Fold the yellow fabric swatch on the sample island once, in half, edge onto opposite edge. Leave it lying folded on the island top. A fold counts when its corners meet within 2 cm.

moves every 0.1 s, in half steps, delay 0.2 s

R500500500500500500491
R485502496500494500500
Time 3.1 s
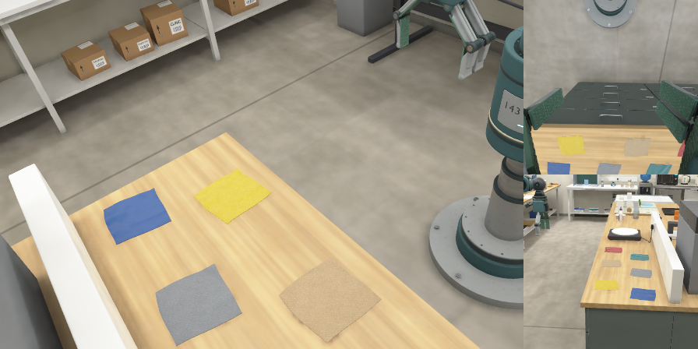C543 R570639468500600500556500417164e687500555

R459506491500486500476
R431512485500478500500
R412514484500470500461
R400518482500468500500
R402518481500468503476
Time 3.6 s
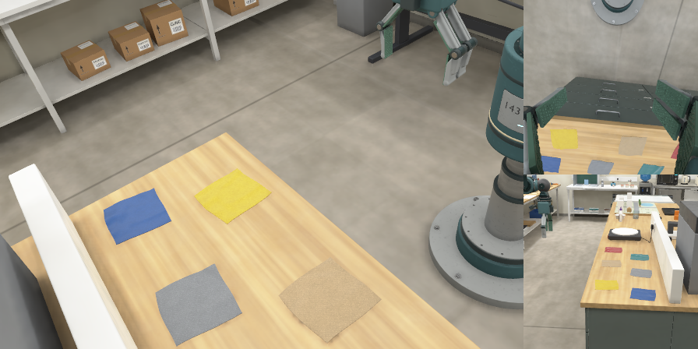C543 R559641466500600500567500426145e680499549

R402520481500466503500
R402520481500466503482
R399524481500468503500
R403524482499468504482
R402526481499466504500
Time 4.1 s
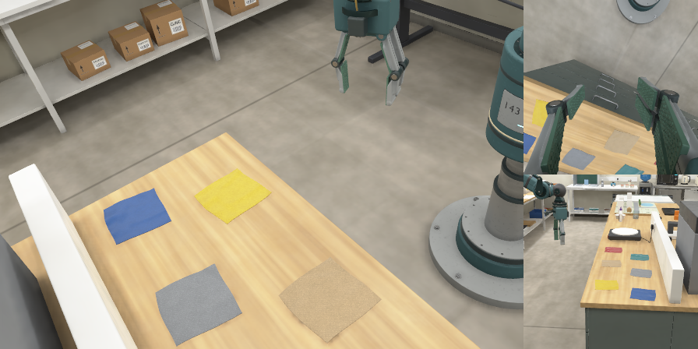C543 R531647461502600500587498451096e656502535

R403526482499466504482
R402530481499466504500
R405530480499466504483
R405534480499468504500
R406534481499468504482
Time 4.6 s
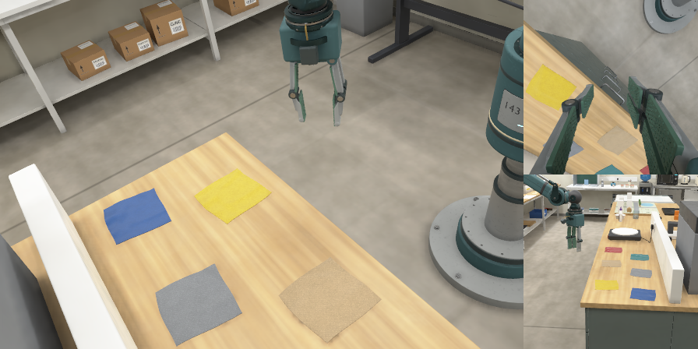C543 R504654455502600500598498482061e632509523

R408536483499466504500
R408540483499466504492
R409542481499468504500
R409544481499468504500
R410546482499466504500
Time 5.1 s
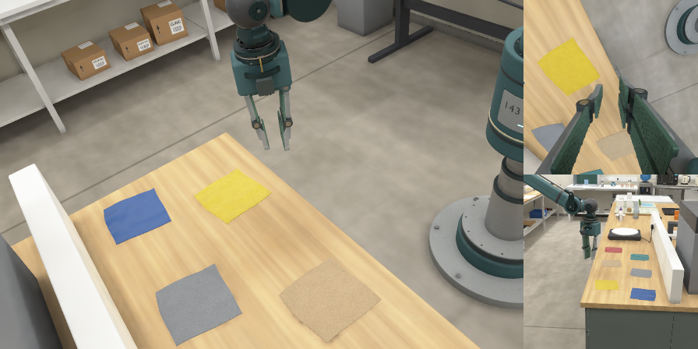C543 R478665450502600500599498515031e609522514

R410550482499466504500
R413552482499466504500
R416554482499466504500
R422554484498470503500
R432550486498474503500
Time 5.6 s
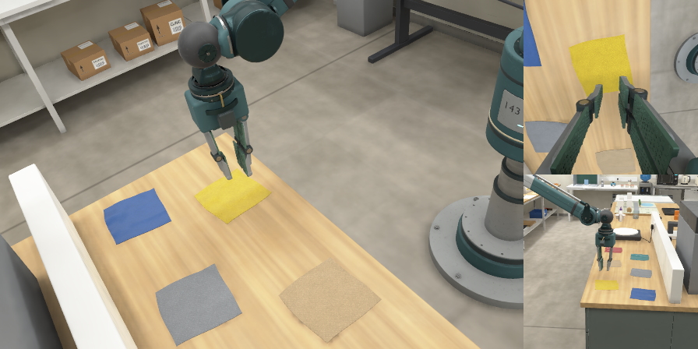C543 R453679445502600501589498546031e588539507

R447540490499478504500
R462530491499482504500
R476520495499490504500
hold
hold
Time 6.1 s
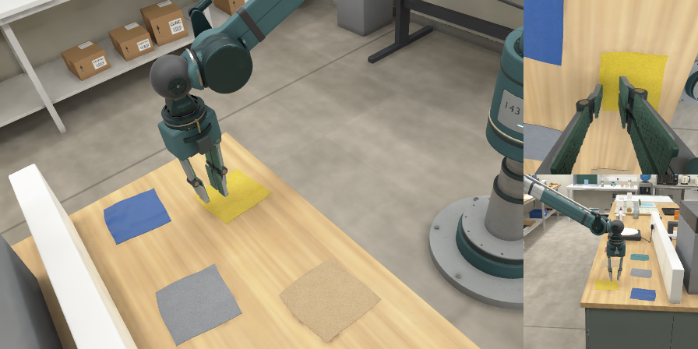C543 R438690442502600500577499564031e573555502

R500498500
hold
R498502499
R498508496
R498510496500498500500
R498510496
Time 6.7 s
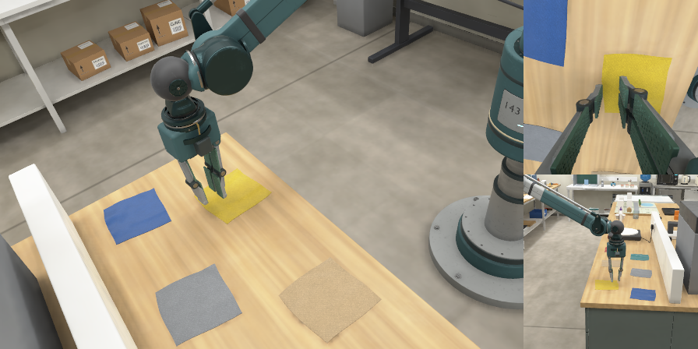C543 R438691442500600500576500564031e573556502

R498510496
R496510495
R497508498
R498510499
R500512500
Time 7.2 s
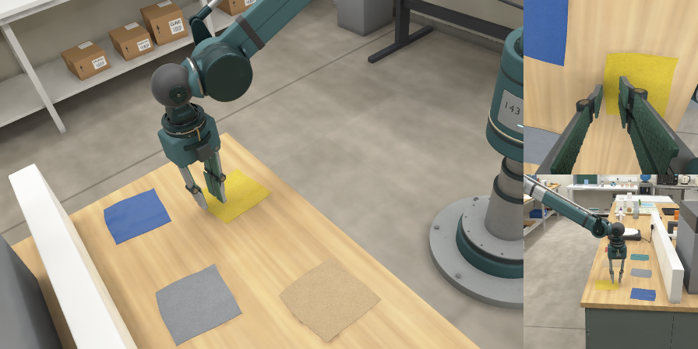C543 R437694441500600500576500565031e572558501

R500512500
R500510500
R500510500
R500512500
R500512500
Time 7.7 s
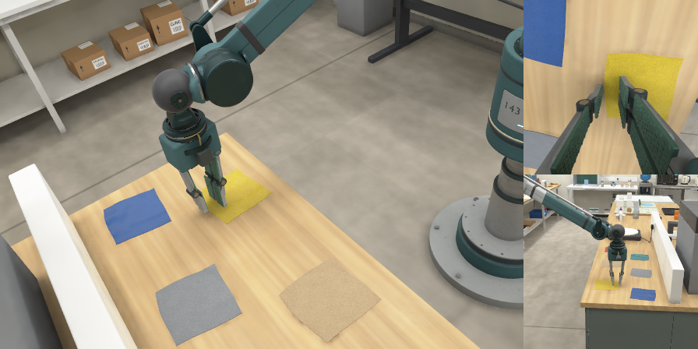C543 R437697441500600500576500565031e571559500

R500510500
R500500500
hold
hold
hold
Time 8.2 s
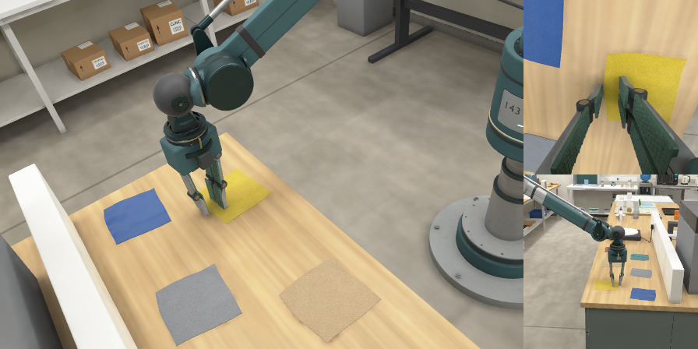C543 R437699440500600500576500565031e570560500

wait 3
R500502500
R500504500
hold
hold
R500506500500500500497
R502506501500500500493
hold
R502506501499500502490
R500506503
R500506503500500500495
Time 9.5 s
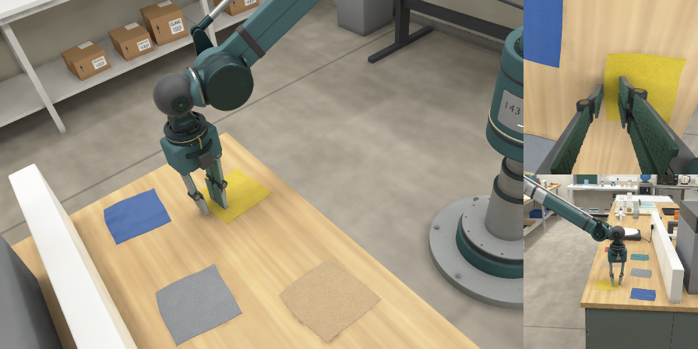C543 R437699441500600500576499565031e570560500

R502506501
R502504501500500500496
hold
R500504500499500502496
R502504501
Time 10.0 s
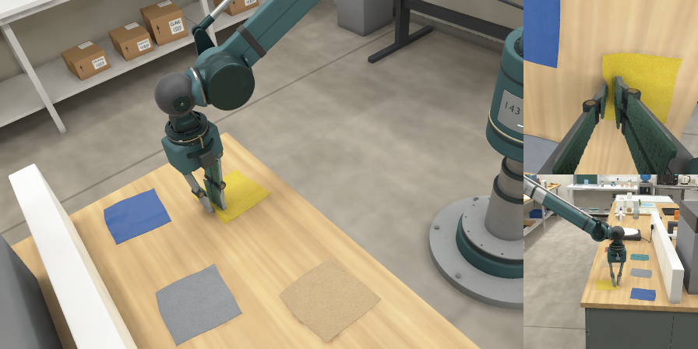C543 R438699441500600501576499565014e571559500

R502504501500500500497
hold
R500504500
R502504501
hold
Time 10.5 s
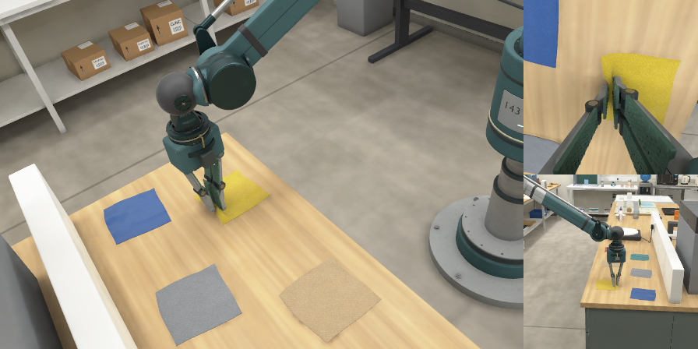C543 R438699442500600500576500565008e571559501

R502506501
R502506501
hold
hold
R500488503
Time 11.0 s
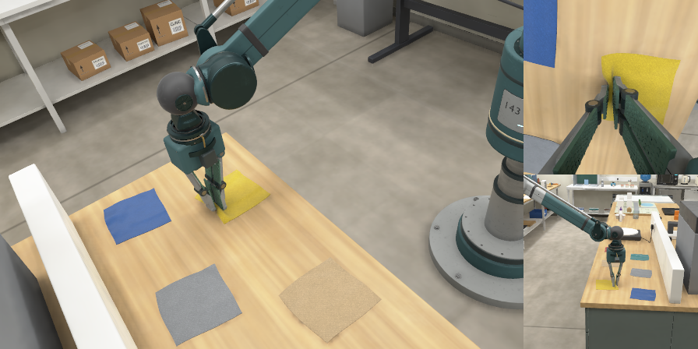C543 R438699442500600500576500565008e571558501

R502470504499500502500
R508460506493500510500
R513458510485500516500
R520458517480500523500
R524462521479500524500
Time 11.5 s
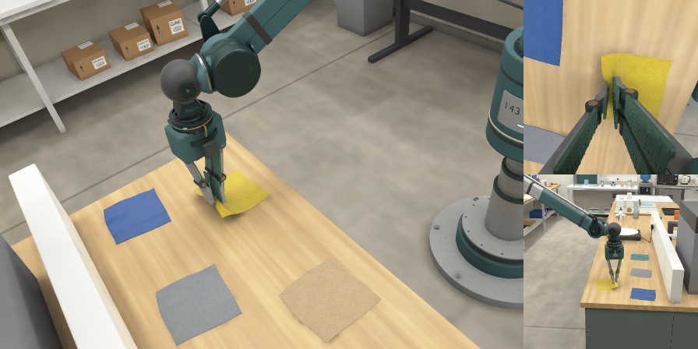C543 R439693443496600497576506565008e575553503

R532468524478500526500
R533478530477500527500
R537486533477500527500
R539494532475500526500
R540504533475498526500
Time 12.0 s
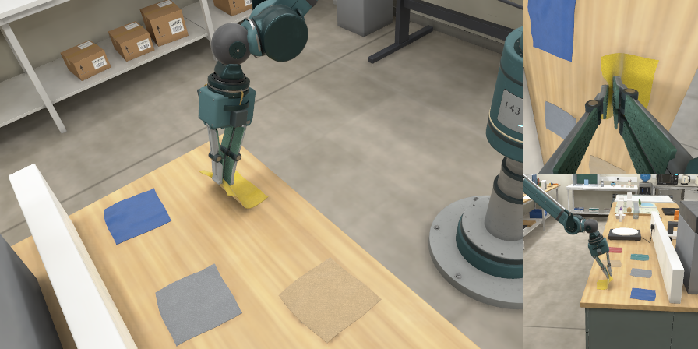C543 R447684450471593476570537561008e592533515

R536510532479498524500
R523508520488500513500
hold
hold
hold
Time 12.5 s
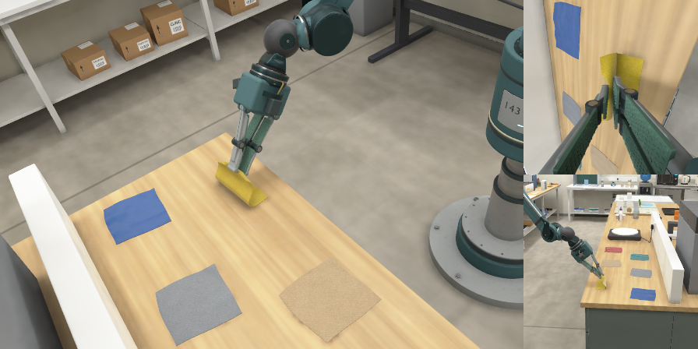C543 R456685457453579460560561552008e602524523

R512510504493500510500
R524518511483500520500
R529522515480500523500
R525526514481500521500
R519528512483500520500
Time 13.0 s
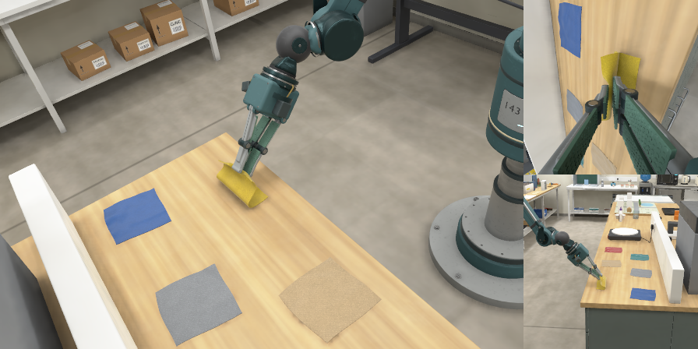C543 R459688458447571454554570546008e601524524

R514526511485498516500
R509522504492498511500
R505514504494500508520
hold
hold
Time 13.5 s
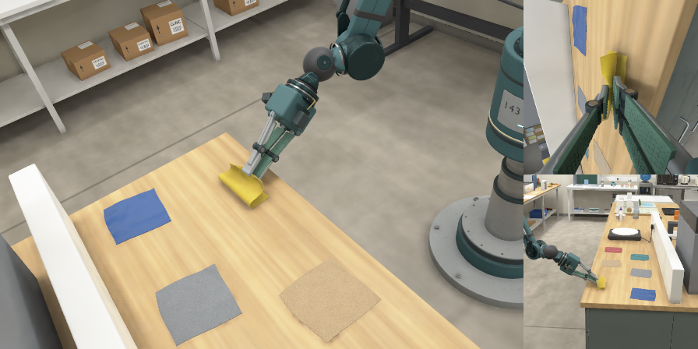C543 R464694461436554445541584535008e593529525

hold
hold
hold
hold
hold
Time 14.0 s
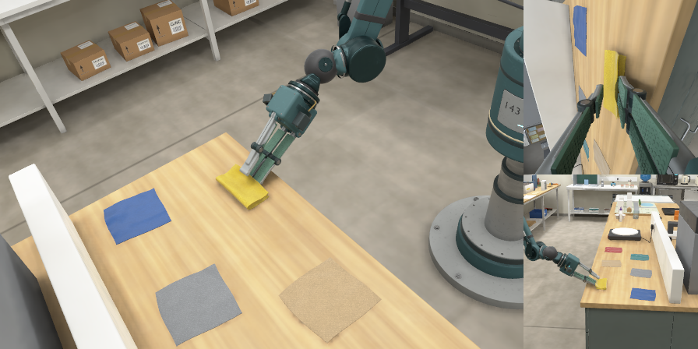C543 R463695461436553445540585535028e592530525

R498500499508500489500
R497500498518500476504
R496498495523500473500
R494498495523500473509
R495496494523500473500
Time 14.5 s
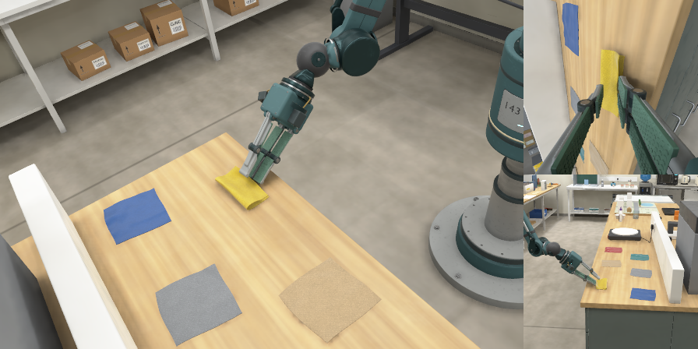C543 R463695461443565450549576542028e595528525

R492496494525500474514
R492496494525500474500
R494496495523502473506
R495494496522502474500
R497492498522500474514
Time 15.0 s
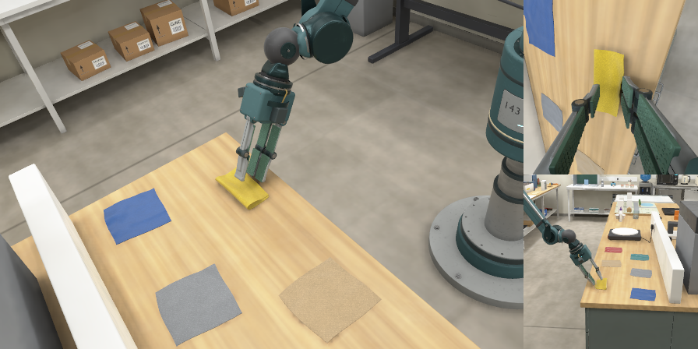C543 R461694459464588468566548557046e599526522

R501486498521500476500
R501476498519500479524
R502462501515500484500
R500454503512500487532
R502448501510500490500
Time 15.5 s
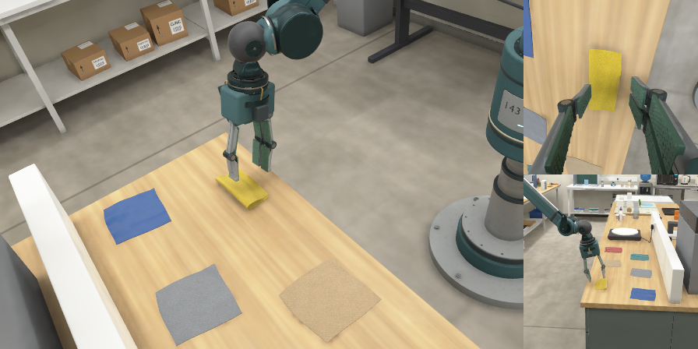C543 R461689459485598486574520564082e596529517

R500450500508500493524
R502456501
R503464500
R503480500
hold
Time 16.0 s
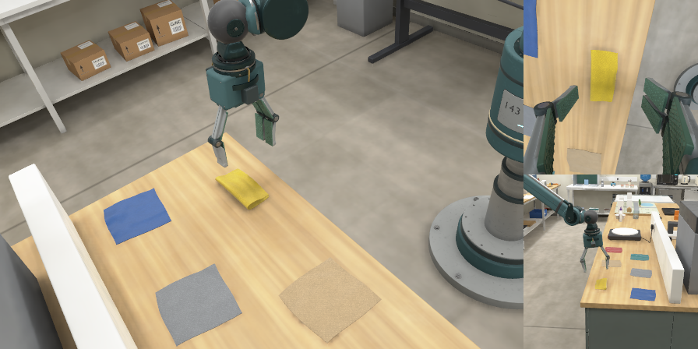C543 R461675460492600494576510565120e598528516

hold
hold
hold
hold
hold
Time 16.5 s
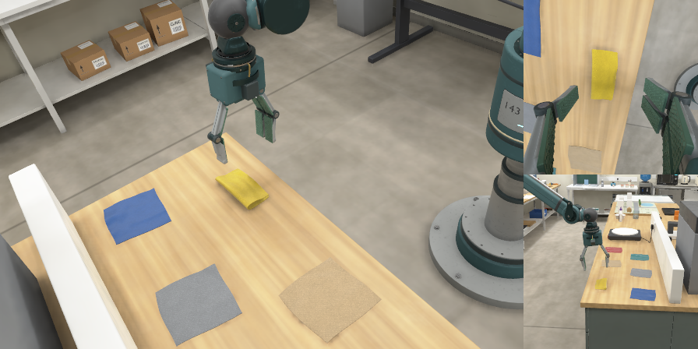C543 R462674460492599493575510565120e600527517

hold
hold
hold
hold
hold
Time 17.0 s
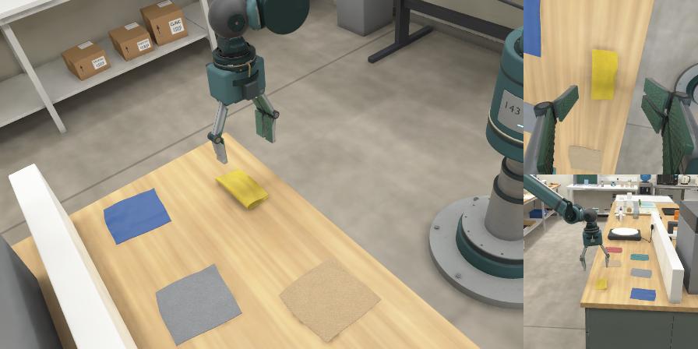C543 R462674460492599493575511565120e600527517

done
